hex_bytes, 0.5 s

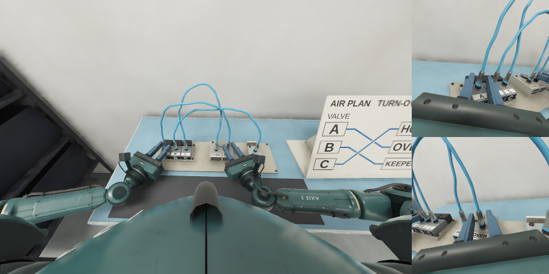R 90 421 327, -35 6 93, 94 0 35, 26. L -164 426 333, 44 5 89, 90 0 -44, 26. Base. Head 0 48. Camera 496, 0 74 67, 100 0 0

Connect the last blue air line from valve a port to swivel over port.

87B7EE681800800800C2A88480A67B800800800C2A800800800800800
